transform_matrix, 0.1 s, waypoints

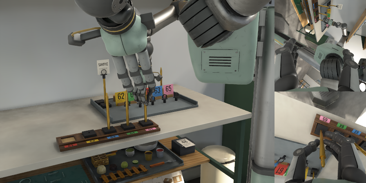R 381 -268 139, 0 0 -100, 40 92 0, 7, tips 0 -9 145, 23 22 146, 0 16 145, -23 22 147. L 205 366 450, 11 -87 -47, 24 -44 87, 126, tips 0 76 145, 23 -74 147, 0 -74 147, -23 -74 147. Base. Camera 14 925 527, 31 -91 -27, -95 -32 -3
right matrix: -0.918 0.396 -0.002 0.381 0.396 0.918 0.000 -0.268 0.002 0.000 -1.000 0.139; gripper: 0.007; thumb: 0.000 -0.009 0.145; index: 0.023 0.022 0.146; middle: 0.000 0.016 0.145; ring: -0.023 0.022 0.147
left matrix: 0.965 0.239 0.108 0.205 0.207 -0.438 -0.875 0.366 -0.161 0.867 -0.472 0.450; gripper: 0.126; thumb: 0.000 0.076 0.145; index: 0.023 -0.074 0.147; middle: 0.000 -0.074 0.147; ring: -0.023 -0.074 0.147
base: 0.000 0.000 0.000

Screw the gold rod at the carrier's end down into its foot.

right matrix: -0.638 0.770 -0.002 0.380 0.770 0.638 0.001 -0.266 0.002 -0.001 -1.000 0.139; gripper: 0.000; thumb: 0.000 0.000 0.141; index: 0.023 0.022 0.147; middle: 0.000 0.005 0.141
left matrix: 0.964 0.240 0.111 0.205 0.211 -0.448 -0.869 0.366 -0.159 0.861 -0.483 0.450
